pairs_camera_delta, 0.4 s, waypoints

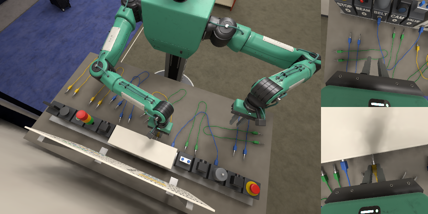R -11 146 767, -10 61 79, -93 -34 14, 14. L 341 73 663, -11 62 78, -93 -34 14, 21. Base. Camera 819, 2 -40 -91

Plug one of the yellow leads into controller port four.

R: position x=-5 y=+11 z=-5 rotation rx=+0.3 ry=-0.1 rz=+0.0 grip=-14 | L: position x=+0 y=+0 z=+0 rotation rx=+0.6 ry=+0.1 rz=+0.0 | base forward=+0 left=+0 turn_left=+0.0
